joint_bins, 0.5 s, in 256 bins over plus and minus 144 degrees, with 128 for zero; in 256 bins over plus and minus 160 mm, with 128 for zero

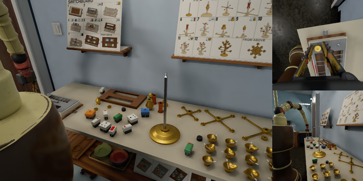R joints -41 50 22 77 0 30 147, 519 423 62, 0 -1 -100, 96 -27 0, 34. Torso joints 340. Base. Camera -256 -534 593, 85 28 -45, 29 -96 -5

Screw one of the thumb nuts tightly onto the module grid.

128 128 129 128 128 127 90 66 128 128 128 128
